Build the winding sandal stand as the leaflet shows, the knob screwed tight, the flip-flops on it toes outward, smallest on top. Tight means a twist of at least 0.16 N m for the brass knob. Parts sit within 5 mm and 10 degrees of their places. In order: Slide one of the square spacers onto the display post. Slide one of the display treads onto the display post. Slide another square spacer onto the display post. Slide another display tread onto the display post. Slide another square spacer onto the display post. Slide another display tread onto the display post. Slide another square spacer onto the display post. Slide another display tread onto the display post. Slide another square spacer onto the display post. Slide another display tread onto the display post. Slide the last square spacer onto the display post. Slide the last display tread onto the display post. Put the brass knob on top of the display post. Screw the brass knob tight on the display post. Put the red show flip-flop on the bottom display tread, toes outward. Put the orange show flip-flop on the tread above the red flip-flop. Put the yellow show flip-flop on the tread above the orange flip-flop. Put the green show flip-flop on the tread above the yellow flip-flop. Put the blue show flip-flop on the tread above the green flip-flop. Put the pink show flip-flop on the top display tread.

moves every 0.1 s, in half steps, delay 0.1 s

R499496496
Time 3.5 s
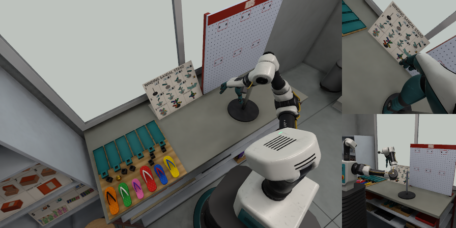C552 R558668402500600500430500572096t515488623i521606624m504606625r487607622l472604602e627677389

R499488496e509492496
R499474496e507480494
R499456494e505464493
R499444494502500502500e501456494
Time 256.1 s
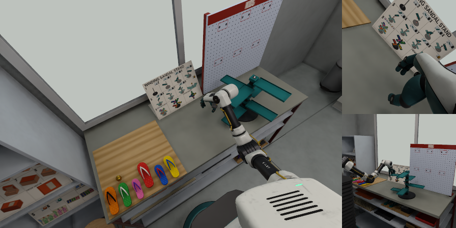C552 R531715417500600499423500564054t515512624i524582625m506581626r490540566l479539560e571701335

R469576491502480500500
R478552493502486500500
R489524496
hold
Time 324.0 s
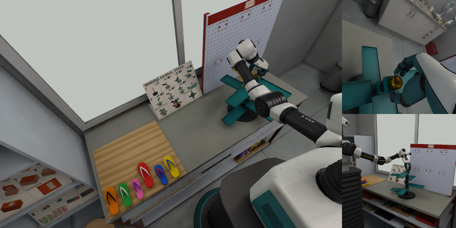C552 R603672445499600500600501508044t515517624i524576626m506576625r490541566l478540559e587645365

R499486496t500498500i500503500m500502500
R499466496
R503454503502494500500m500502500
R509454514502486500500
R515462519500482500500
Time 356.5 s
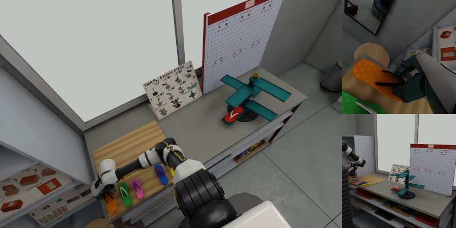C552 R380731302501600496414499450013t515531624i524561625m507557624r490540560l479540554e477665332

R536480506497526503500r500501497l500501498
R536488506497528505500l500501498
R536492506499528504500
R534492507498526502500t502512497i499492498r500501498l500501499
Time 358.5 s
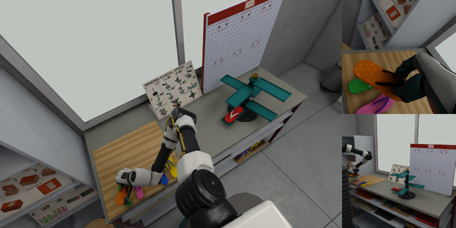C552 R410723310485599501407486532012t515532624i523561626m506557624r490543556l478542551e493641350

B496499492
B493498483
B489497473
B484497464
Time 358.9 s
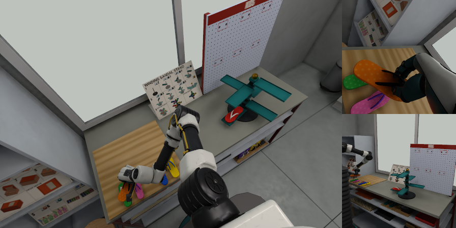C552 R414724316486599502408486536012t515532624i523561626m506557624r490543556l478542551e498641352

B480496456
B478495448
B475495440
Rt502511497i499491497m500497499l500500499 B472494435
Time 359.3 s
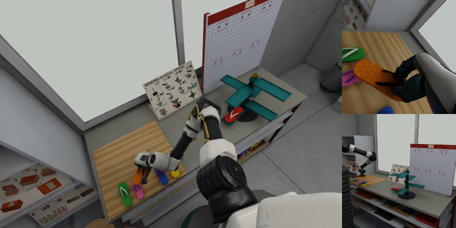C552 R435724336486599504414486549012t515532624i523561626m506557624r490543556l478542551e520641359

B469494430
B467494425
B466494422
Ri498490497 B466494421
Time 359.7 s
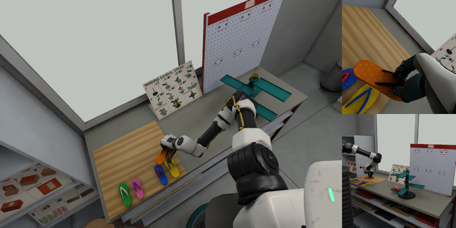C552 R471724361487599507426486566012t515532624i524561625m506557624r490543556l478542551e558641365

B465494419
B466494420
B466494419
B467494423
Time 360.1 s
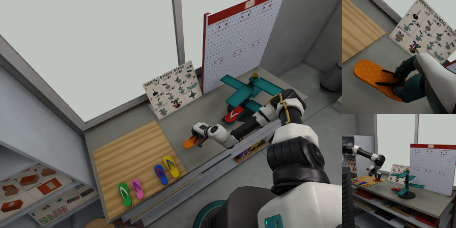C552 R517723378489599510445486582012t515532624i523561625m506557624r490543556l478542550e602641361

B468494428
B470494432
B473494436
B476495442
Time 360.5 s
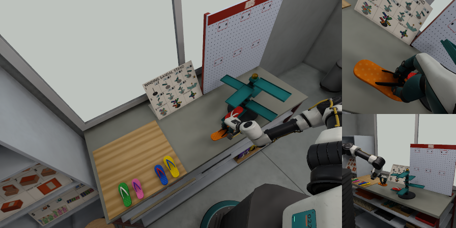C552 R561723384491599512464486592012t515532624i523561625m506557624r490543556l478542550e641641348

B478496450
B482496458
B486497466
B489498475
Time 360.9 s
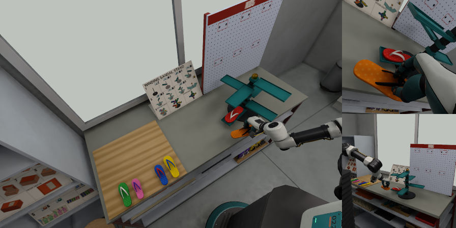C552 R593723382493599513479486597012t515532624i523561625m506557624r490543556l478542550e669642332

B493498484
hold
hold
hold
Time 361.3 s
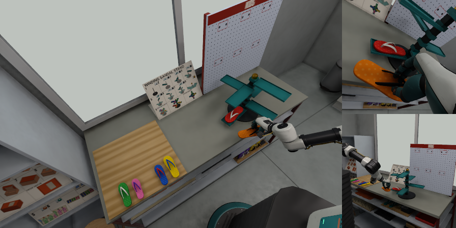C552 R598723382493599513482486597012t515532624i523561625m506557624r490543556l478542550e674642329

hold
hold
hold
hold
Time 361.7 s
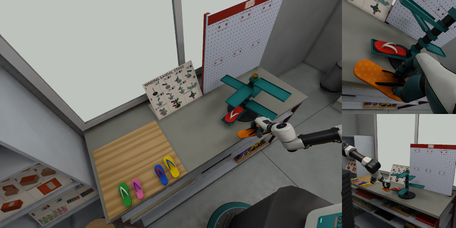C552 R598723382494599513482486597012t515532624i523561625m506557624r490543556l478542550e674641329

hold
hold
R497494505502512500500
R499492513502524502500t503511497m500498500
R502490518505536503500
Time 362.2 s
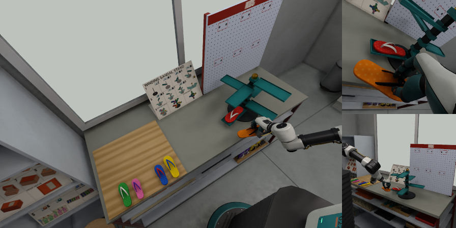C552 R598723382494599514485485598012t515531624i523561625m506557624r490543556l478542550e674644327

R503488522507548503500
R501488524507554503500
R499488525507554503500
R500486527506554501500
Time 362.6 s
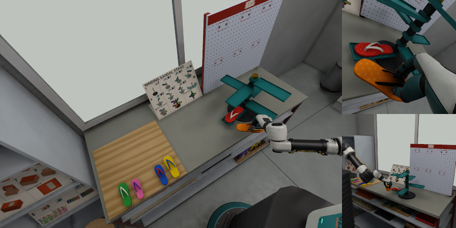C552 R599721388498598520522481596012t515531624i523561625m506556624r490543556l478542550e663669314

R500486527506556501500
R500484527508556500500
R505486530508556498500
R526490543506548499500
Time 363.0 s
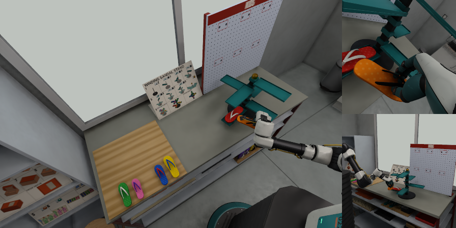C552 R600718394505597524558478578012t515531624i523561625m506556624r490543556l478542550e645682314

R547496555504536499500
R563498562500520502500
R567500561
R561502552497502503500
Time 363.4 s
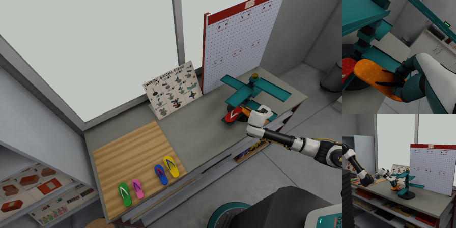C552 R609718404510597523574477563012t515531624i523561625m506556624r490543556l478542550e645677322

R549504544497500505500
R537502535497500505500
R529504528495500505500
R524504523495500505500
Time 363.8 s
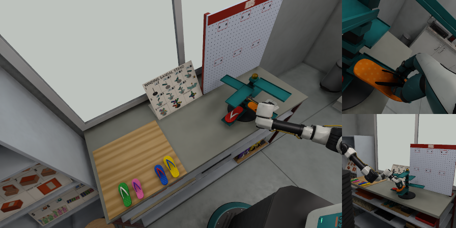C552 R620720414508598521575481563012t515531624i523561625m506556624r490543556l478542550e653666330

R520502518
R512500510498500502500
Rt501511497m500499500
R500496498
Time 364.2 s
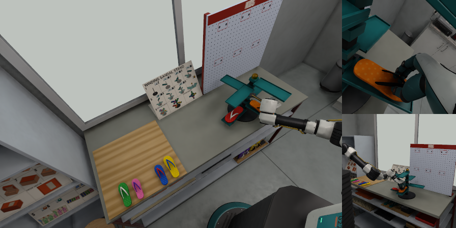C552 R625721419504598518576485564012t515531624i523561625m506556624r490543556l478542550e656661333

hold
hold
R500496498498500498500
R502498498493500497500
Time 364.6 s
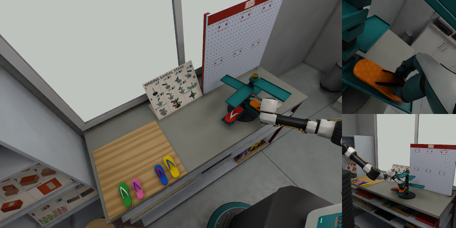C552 R625721419504598518576485564012t515531624i523561625m506556624r490543556l478542550e656661333

R502502500492500500500
R502506502493500504500
R502508500495500505500
R502508498495500505500
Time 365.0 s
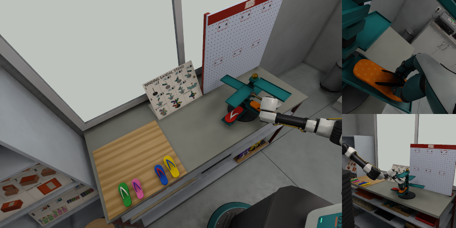C552 R626723419503599513576489564012t515531624i523561625m506556624r490543556l478542550e656660334

R502504498
hold
hold
hold
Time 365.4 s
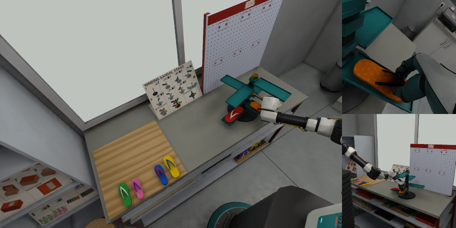C552 R626724418501599511576492565012t515531624i523561625m506556624r490543556l478542550e656660334

Rt501506499i500495499
Rt501500500i500499500m500499500
Rt500498500i500502500m500502500
Rt500496500i499504500m500505500
Rt500490500i500511500m500515500r500499502l500499501
